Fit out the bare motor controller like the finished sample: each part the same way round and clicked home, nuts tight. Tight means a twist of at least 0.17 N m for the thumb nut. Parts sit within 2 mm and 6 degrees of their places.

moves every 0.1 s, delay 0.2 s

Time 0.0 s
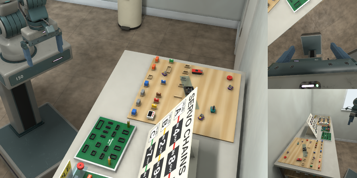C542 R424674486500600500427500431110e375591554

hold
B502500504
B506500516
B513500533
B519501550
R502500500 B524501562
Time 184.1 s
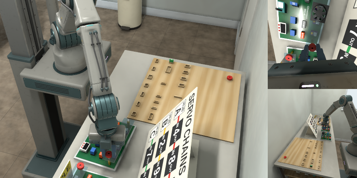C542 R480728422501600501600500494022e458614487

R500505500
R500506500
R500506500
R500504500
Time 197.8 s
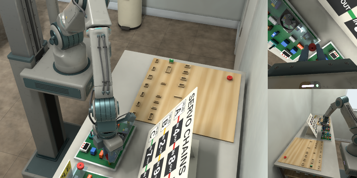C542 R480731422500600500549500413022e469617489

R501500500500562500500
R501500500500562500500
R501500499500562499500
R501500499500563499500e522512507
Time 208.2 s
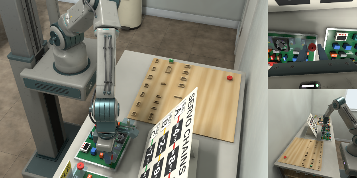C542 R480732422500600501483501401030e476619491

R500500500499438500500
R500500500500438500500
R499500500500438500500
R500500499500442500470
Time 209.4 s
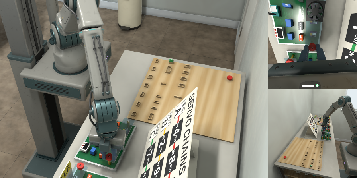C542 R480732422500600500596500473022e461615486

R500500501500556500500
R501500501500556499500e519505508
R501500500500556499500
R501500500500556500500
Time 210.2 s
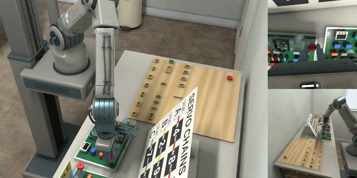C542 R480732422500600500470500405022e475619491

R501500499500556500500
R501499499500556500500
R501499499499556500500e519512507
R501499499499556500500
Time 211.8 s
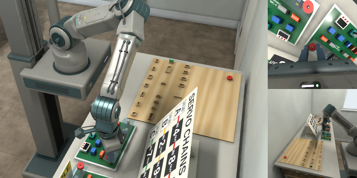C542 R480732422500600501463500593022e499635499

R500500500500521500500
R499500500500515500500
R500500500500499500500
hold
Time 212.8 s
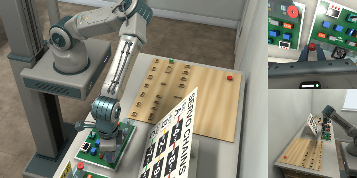C542 R481732422500600501498499600022e501637499

R500500500500513500500
hold
hold
hold
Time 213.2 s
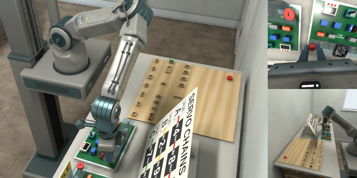C542 R481732422500600501509499600022e501638500

R500500500500501500510
R500500500500501500508
hold
hold
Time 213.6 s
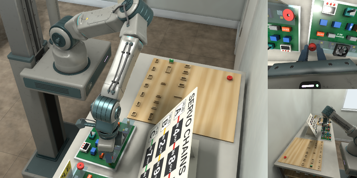C542 R481732422500600501511499599033e501638500

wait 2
R499494500
R500488501
R501484505500498500500
R503485511500495500508
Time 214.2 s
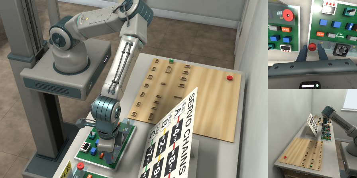C542 R480731422500600501512499599030e501638500

R508490526500487500500e503485524
R513496542500480500500
R518499555500473500500
R521500561500470500500
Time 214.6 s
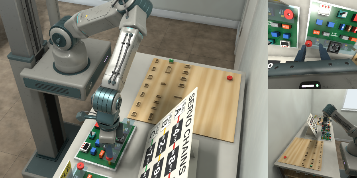C542 R482726427500600500503500600038e501632506

R526500562500468500500e493473552
R531500562500468500500e491477551
R537499558501468501500
R542499554501468501500
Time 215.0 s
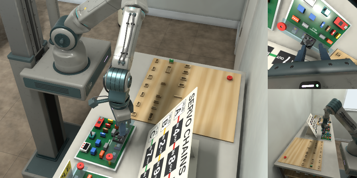C542 R490726451501600500462500593038e500621526

R547500549501468500500
R551500545500468500500
R554500542500468500500e498500528
R556500541500468500500e502504524
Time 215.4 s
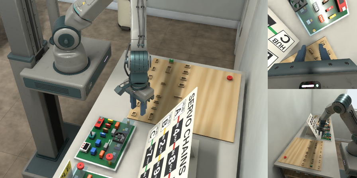C542 R507725474500600500425500566038e495614543

R557500539501468500500e504506519
R557499538501468499500e506507515
R557499537500468499500
R558500536500468499500
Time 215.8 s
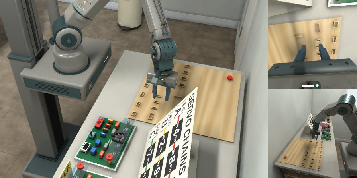C542 R530725491499600500403499525038e496615553

R559500535500468500500
R559500535500468500500
R559501536500468499500
R558504535500468499500
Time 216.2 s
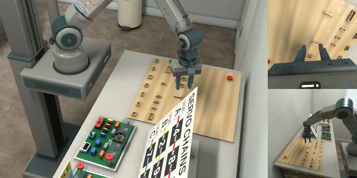C542 R554725506500600500402500479038e500620558

R559508534500469499500e524532501
R559512534500468500500e527539499
R559515535500468500500e528544495
R558516533501469499500e527549490
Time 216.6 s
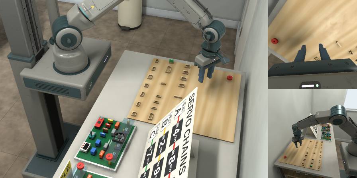C542 R575726519500600500418500442038e508631559

R552514530501472499500
R544511525500476499500
R528507516500484499500
R514504508500492499500
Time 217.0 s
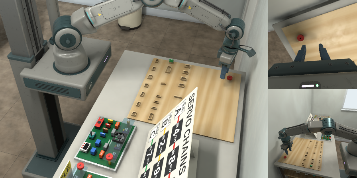C542 R602733535499600501456500410038e520651556

R505501502
hold
hold
hold
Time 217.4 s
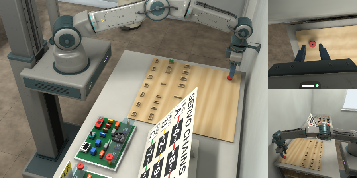C542 R609734539500600500470500404038e524662552

hold
hold
R499501500
R499502500
R498505501500499501500
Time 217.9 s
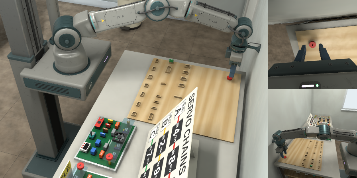C542 R610735539500600500470500405038e524662552

R498509501
R498513500
R499514500
R500512500
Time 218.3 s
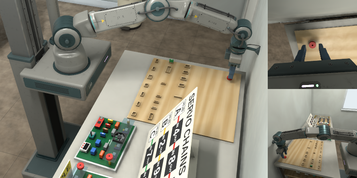C542 R609737539499600500471500404038e524662552

R500509500
R500505500
hold
hold
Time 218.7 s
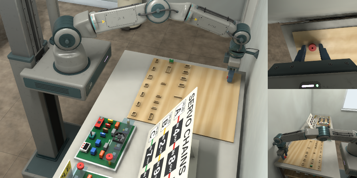C542 R609742539499600500471500404038e524664553

R500500500500500500462
hold
hold
hold
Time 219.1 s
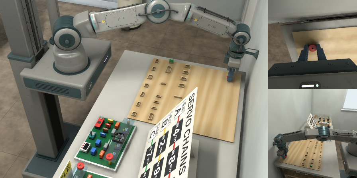C542 R609742539499600500471500404022e524665553

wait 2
R499495500
R499488499
R496476497500498500500
R491466493500495500500
R478464485500489500500
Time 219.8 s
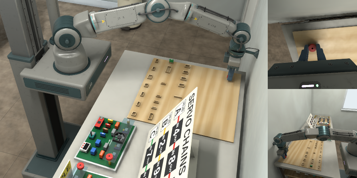C542 R609740539499600500471500404022e524663553

R465469477500482500500
R453481469500475500500e473443502
R446491465500472500500
R443498463500471501500
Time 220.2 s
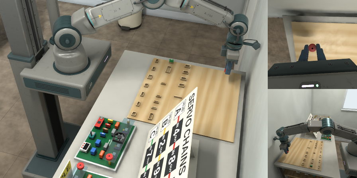C542 R603729535500600500482500402022e518646554

R443499462500470501500
R443500462500470501500
R443500463499470501500
R443500463499470500500
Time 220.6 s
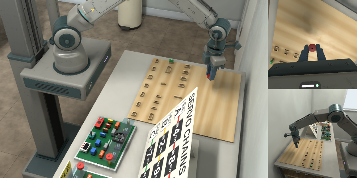C542 R578725519500600501527501404022e506626549

R444500463500470500500e472474476
R444500463500470501500e473478476
R444500463500470501500e472480475
R443500464500470500500e471482474
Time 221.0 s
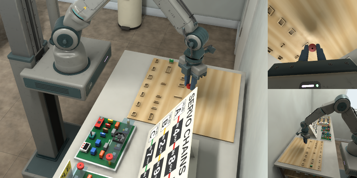C542 R554725504500600500565500424022e494613539

R443499463500470500500
R444499463500470501500
R444500463500470501500
R443501464500470500500
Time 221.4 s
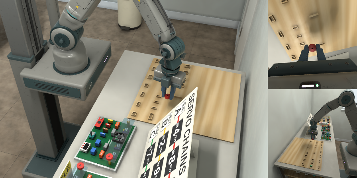C542 R531725489500600501591500458022e482605529

R444502465500470500500
R450504468500473500500
R458506473500478500500
R473505482500485501500
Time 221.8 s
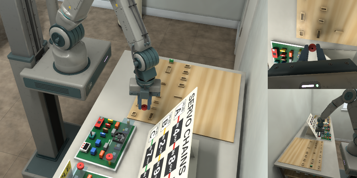C542 R508725474500600501600500500022e470601518

R486503491499492501500
R495502497499497500500
R498501499
hold
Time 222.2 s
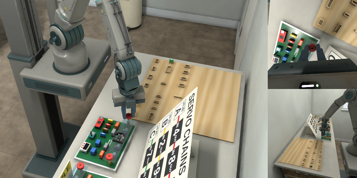C542 R496727466499600501598500522022e465601513

hold
R502500501
R502500502500499500500
R501502502
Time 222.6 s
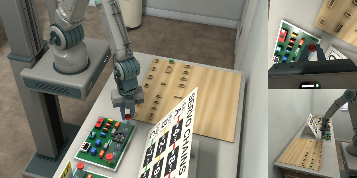C542 R495728465500600500597500523022e464601512

R500503501e498501496
R500505500e497502493
R500505500
R500505500
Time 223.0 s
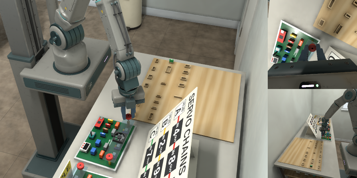C542 R496728466500600500597500524022e464601512

R500505500
R500505500
R500505500
hold
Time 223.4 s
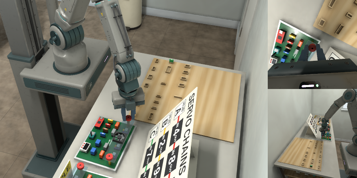C542 R496730466500600500597500524022e464602510

hold
R500502500500525500500
R500502500500550500500
R500502500500562500500
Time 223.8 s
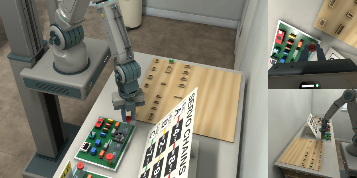C542 R496731466500600500597500524022e465602510

R500502500500563500500
R500502500500563500500
R500502500500563500500e518504512
R500502500500563500500
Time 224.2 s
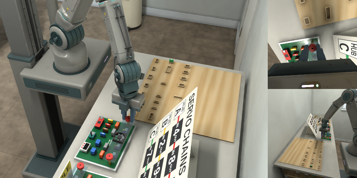C542 R496731466500600500586500449022e469603513

R500502501500563500500
R500502501500563500500
R500502501500563500500e519508514
R500502501500563500500
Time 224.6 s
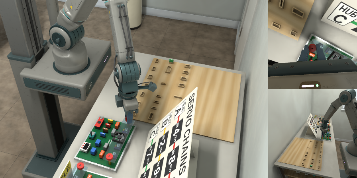C542 R496731466500600500515500401022e476604518

R500501501500563500500
R500501501500563500500e522510514
R500501501500563500500
R500501501500563500500
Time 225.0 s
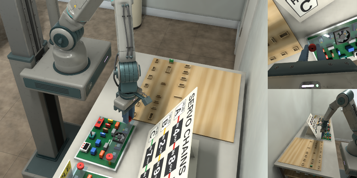C542 R496731466500600500432500427022e483607524

R500501501500563499500e522515516
R500501501500563499500
R501501501500563500500
R501501501500563500500
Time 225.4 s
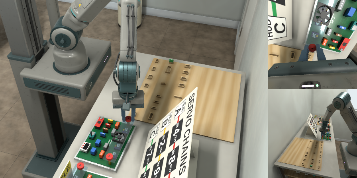C542 R495731466500600500400500507022e492612530

R501501501500563499500e523521515
R501501501500563499500
R501501501500563500500
R502501501500563500500e520524513
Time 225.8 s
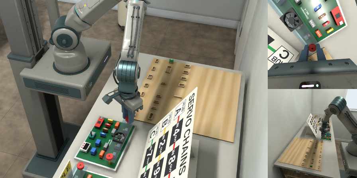C542 R495731466500600500443500582022e501620536

R502501501500559500500
R502501501500538500500
R502501501500515499500
hold
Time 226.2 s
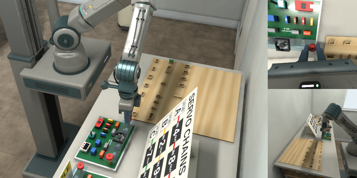C542 R495731466499600500526500596022e508629541

hold
R500500500500500500500
hold
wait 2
R501500500500500500510
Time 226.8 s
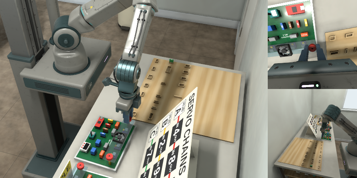C542 R495731466500600500539500592022e509630541

R501500500500500500508
hold
hold
R499500500500498500500
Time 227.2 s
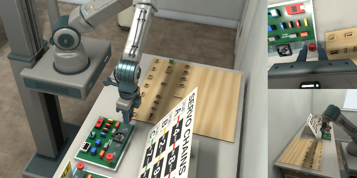C542 R496731466500600500539500592030e509630541

R500500500500480500500
R501500501500457500500
R501500501500442500500e483479490
R500500500500438500500
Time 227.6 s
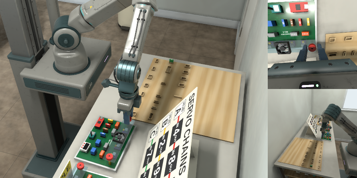C542 R496732466500600500521500598030e508629541

R500500500500438500500
R500500500500438500500e480481487
R499500500500438500500
R500500500500437501500
